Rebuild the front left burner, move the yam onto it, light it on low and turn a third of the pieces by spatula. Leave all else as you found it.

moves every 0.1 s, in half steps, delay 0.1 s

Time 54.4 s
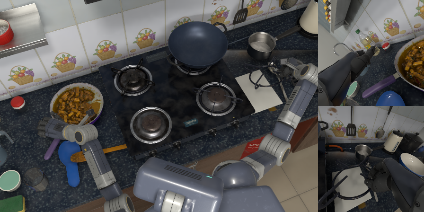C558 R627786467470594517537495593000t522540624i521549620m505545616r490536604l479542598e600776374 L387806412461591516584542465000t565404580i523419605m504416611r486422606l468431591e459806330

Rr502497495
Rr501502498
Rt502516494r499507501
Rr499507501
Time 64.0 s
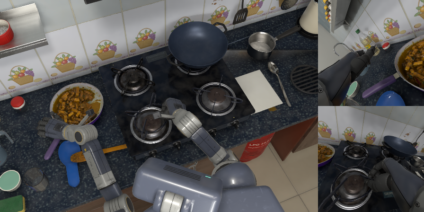C558 R501784418462592513507489599000t522540624i521550620m505545616r490539603l479541598e563804371 L386806412461591516584542465000t565404580i523419605m504416611r486422606l468431591e459806330

Rr501493498
Rr501496498
Rr500500497
Rr499505500
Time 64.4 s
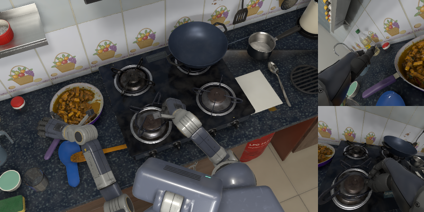C558 R501785418462592513507489599000t523540624i521550620m505545616r491531601l479541597e563804371 L386806412461591516584542465000t565404580i523419605m504416611r486422606l468431591e459806330

Rr499507501
Rr499507501
Rr499508503
Rr499505504
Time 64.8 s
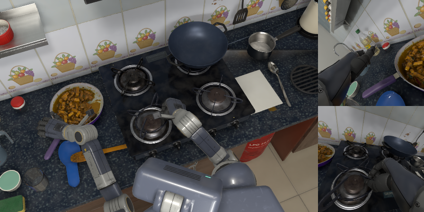C558 R501784418462592513507489599000t523540624i521550620m505545616r490537600l479541597e563804371 L386806412461591516584542465000t565404580i523419605m504416611r486422606l468431591e459806330

Rr500501504
Rr501494500
Rr502493499
Rr501493499
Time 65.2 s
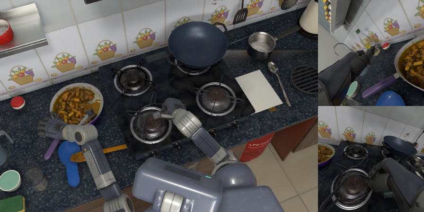C558 R501784418462592513507489599000t523540624i521550620m505545616r490539602l479541597e563804371 L386806412461591516584542465000t565404580i523419605m504416611r486422606l468431591e459806330

Rr501493499
Rr500496499
Rr499500499
Rr498505500
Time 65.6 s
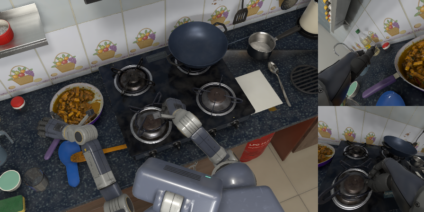C558 R501785418462592513507489599000t523540624i521550620m505545616r491531601l479541597e563804371 L386806412461591516584542465000t565404580i523419605m504416611r486422606l468431591e459806330

Rr499507501
Rr499507501
R500498498r500507502
R500502498r500505503
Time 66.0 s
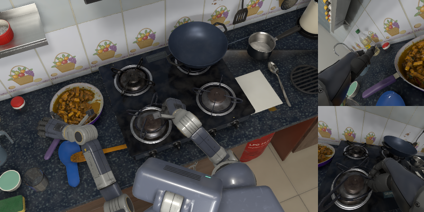C558 R501785418462592513507489599000t523540624i521550620m505545616r490537600l479541598e563804371 L386806412461591516584542465000t565404580i523419605m504416611r486422606l468431591e459806330

R498508498r500501504
R496512499r501495501
R496514497r501493499
R496516497r501493499
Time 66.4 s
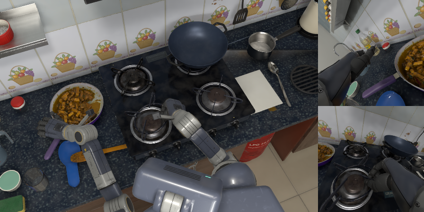C558 R500786418462592513507489599000t523540624i521550620m505545616r489539603l478542598e563805370 L386806412461591516584542465000t565404580i523419605m504416611r486422606l468431591e459806330

R494516497r503493498
R494516497
R494514499r502499498
R494512499r499505499e505504493
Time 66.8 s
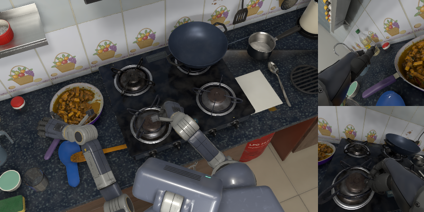C558 R499791418462592513507489599000t523540624i521550620m505545616r492531601l479541597e562808365 L386806412461591516584542465000t565404580i523419605m504416611r486422606l468431591e459806330

R496508497r497507501
Rr497507501
Rr498508503
R502498498r500506504
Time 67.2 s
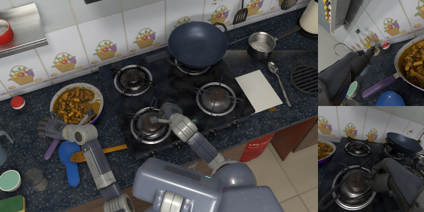C558 R498793418462592513507489599000t523540624i521550620m505545616r490537600l479541597e563808364 L386806412461591516584542465000t565404580i523419605m504416611r486422606l468431591e459806330

Rr500502505
R500498498r501495501
Rr500493499l501499499
Rr502493499
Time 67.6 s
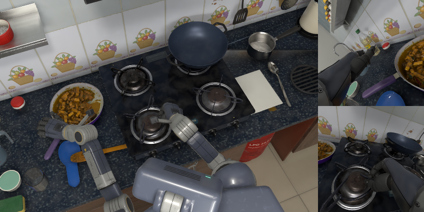C558 R498793418462592513507489599000t523540624i521550620m505544616r489539603l478541598e563808364 L386806412461591516584542465000t565404580i523419605m504416611r486422606l468431591e459806330

Rr502493498
hold
Rr501499498
Rr500504500
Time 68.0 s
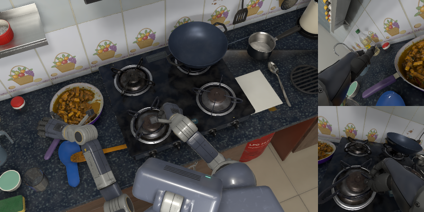C558 R498793418462592513507489599000t523540624i521550620m505544616r491531601l479541597e563808364 L386806412461591516584542465000t565404580i523419605m504416611r486422606l468431591e459806330

Rr498507501
Rr498507501
Rr498508502
Rr499506504
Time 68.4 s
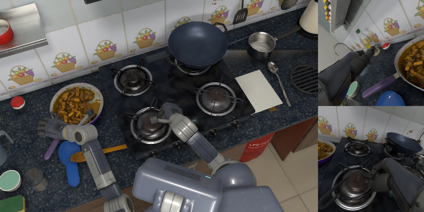C558 R498793418462592513507489599000t523540624i521550620m505544616r490536600l479541597e563808364 L386806412461591516584542465000t565404580i523419605m504416611r486422606l468431591e459806330

Rr500503506
Rr500496502
Rr500493499l501500500
Rr501492499
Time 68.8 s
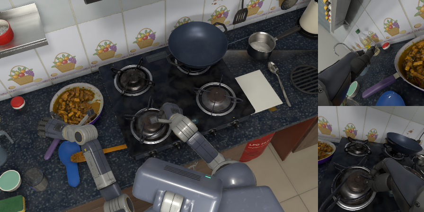C558 R498793418462592513507489599000t523540624i521550620m505544616r489540604l478541598e563808364 L386806412461591516584542465000t565404580i523419605m504416611r486422606l468431591e459806330

Rr502492498
Rr502494497
Rr502498497
Rr500504499
